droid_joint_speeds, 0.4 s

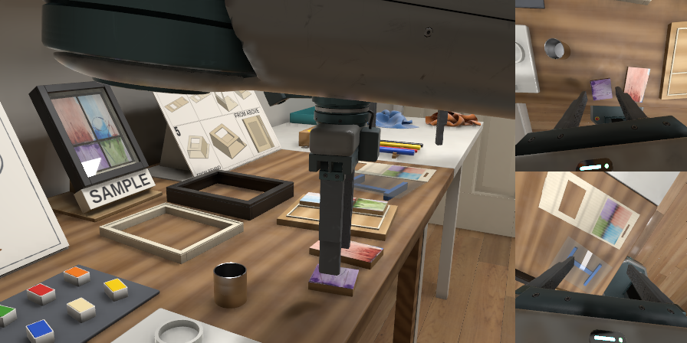R joints 131 60 -124 128 -73 80 -49, 455 -321 105, -1 1 -100, -95 -32 1, 128. L joints 101 44 -96 136 -84 85 102, 426 176 47, 0 0 -100, 18 -98 0, 69. Torso joints 557. Base. Camera 243 695 297, 48 -84 -26, -87 -49 -1

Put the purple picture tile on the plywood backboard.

[-0.16, 0.08, 0.14, -0.08, -0.06, 0.09, -0.05, 0.00, 0.00, 0.00, 0.00, 0.00, -0.01, 0.00, 0.00, 0.46, 0.002, 0.000, 0.000, 0.000]
